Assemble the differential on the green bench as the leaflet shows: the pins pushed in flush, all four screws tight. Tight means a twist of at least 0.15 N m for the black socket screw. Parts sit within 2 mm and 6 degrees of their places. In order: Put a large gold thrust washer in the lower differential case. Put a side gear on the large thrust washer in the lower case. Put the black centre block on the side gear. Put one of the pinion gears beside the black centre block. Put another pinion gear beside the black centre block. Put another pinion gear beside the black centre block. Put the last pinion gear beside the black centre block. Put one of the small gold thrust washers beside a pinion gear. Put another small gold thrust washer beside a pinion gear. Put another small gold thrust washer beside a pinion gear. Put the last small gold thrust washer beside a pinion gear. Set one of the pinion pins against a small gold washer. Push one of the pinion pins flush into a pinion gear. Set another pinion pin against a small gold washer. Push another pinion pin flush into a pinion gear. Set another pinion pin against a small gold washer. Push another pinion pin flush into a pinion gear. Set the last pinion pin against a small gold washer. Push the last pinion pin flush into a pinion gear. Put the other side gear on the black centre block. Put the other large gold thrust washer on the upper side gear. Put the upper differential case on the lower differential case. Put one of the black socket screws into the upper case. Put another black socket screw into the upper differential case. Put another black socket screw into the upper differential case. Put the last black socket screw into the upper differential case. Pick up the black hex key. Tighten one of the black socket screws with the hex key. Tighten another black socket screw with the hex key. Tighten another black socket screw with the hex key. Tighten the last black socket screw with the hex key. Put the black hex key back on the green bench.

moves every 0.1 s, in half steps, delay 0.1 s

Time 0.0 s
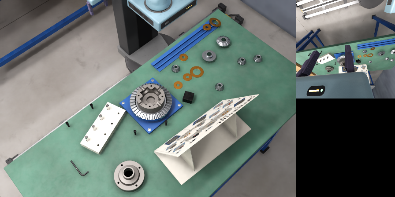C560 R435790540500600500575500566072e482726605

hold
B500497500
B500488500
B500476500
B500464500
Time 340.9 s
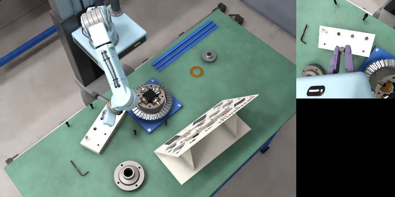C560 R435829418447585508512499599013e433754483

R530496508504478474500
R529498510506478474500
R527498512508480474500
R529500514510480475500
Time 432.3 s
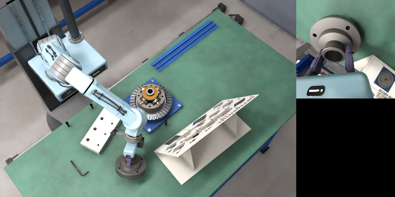C560 R466845374490589455519546586052e407765434

R498480504488500503500
R502482504
R502482502
hold
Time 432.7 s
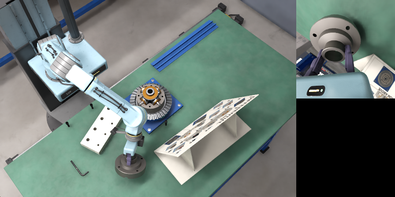C560 R466844374489587452519549585052e407764436

R500486504492500501500
hold
hold
hold
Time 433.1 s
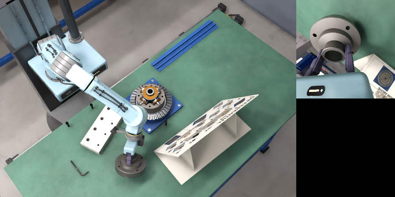C560 R466843374489587451519550585052e408764436

hold
R498486500
R496486500
hold
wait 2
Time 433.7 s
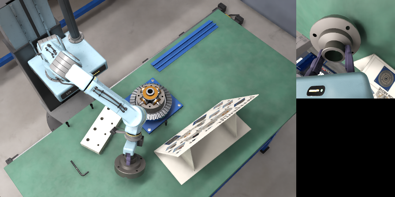C560 R465843374489587451519550585052e407764436

R502484506
R501482508
R501478508
R501478508494502502500
R503476512494504502500
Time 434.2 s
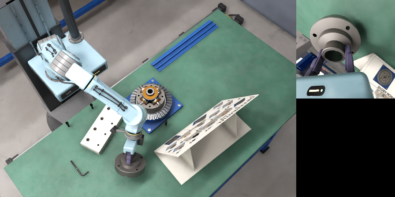C560 R466842375489587451519550585052e407763437

R505474514
R505470514494502500500
R505468514494504500500
R507466517494506502500
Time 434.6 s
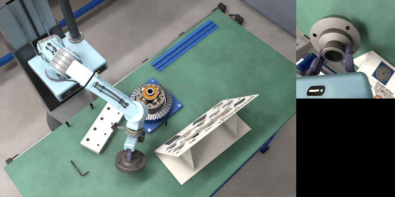C560 R467838378488587452521550584052e408761439

R509464519494506502500
R508462523494506502500
R508460527494506502500e501488510
R510460529494506502500e503488512
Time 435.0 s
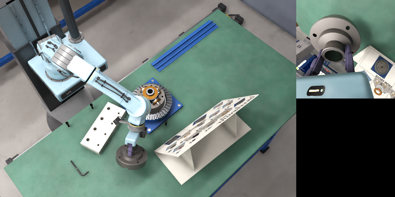C560 R469833382485587452525550583052e409759442

R510462529494506500500e511486521
R512464533494508500500e512484525
R512464535494508502500e514484525
R510466533494508502500e514486525
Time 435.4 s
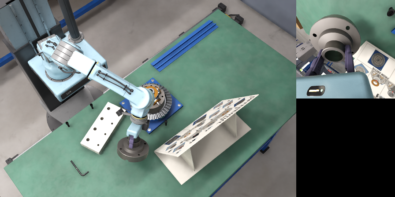C560 R471828387483587453530550581052e410757444

R510466533494508502500e514486525
R510468535494508502500e514488525
R512470535494508502500e514488525
R511472537496510502500e516490525
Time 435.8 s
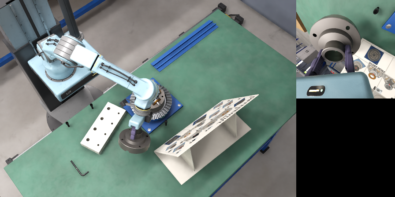C560 R473823394479586454535551579052e412754449

R512472535496510502500e516490525
R511474537494508502500e516492525
R513472537494508502500e516492525
R513474539496508502500e518494525
